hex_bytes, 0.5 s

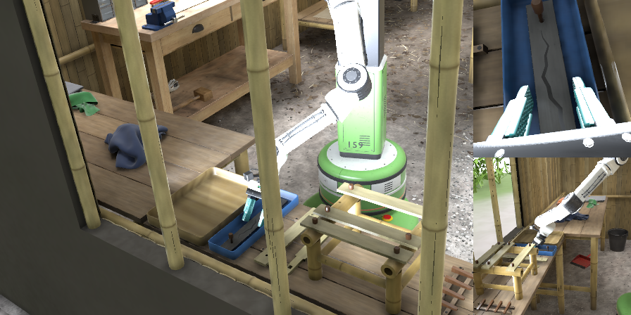R -74 1166 1610, -39 78 -49, -78 0 62, 53. Camera 1190, -6 50 86, 99 11 0

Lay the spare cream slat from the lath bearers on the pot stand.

9067E86BA8008008006F2
